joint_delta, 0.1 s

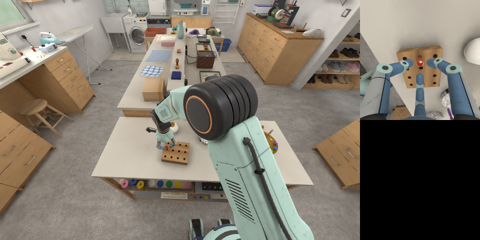R joints -33 37 95 -7 41 82, 431 288 94, 0 -1 -100, 72 -70 1, 35, tips 0 -25 147, 22 13 147, -22 13 147. Torso joints 274. Base. Camera 51 210 742, 66 0 -75, 0 -100 0

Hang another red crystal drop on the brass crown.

R499499503497494502499t500500500i499500500m500500500
